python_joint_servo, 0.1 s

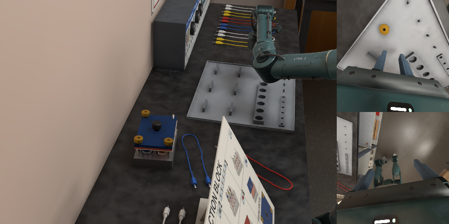R joints 107 40 -70 106 -67 115 -107, 382 -165 327, 0 0 -100, 0 -100 0, 110. L joints 63 25 -49 67 56 -104 -61, 578 221 55, 0 0 -100, -100 -1 0, 34. Torso joints 405. Base. Camera -882 1143 889, 79 -31 -52, -35 -94 2
right.servo_j([1.869, 0.704, -1.221, 1.843, -1.172, 2.013, -1.871])
right.gripper.move(0.110)
left.servo_j([1.101, 0.436, -0.856, 1.163, 0.971, -1.817, -1.063])
left.gripper.move(0.034)
torso.move(0.405)
base.move(0.000, 0.000, 0.000)

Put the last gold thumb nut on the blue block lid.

left.servo_j([1.169, 0.304, -0.890, 0.997, 0.942, -1.774, -1.120])
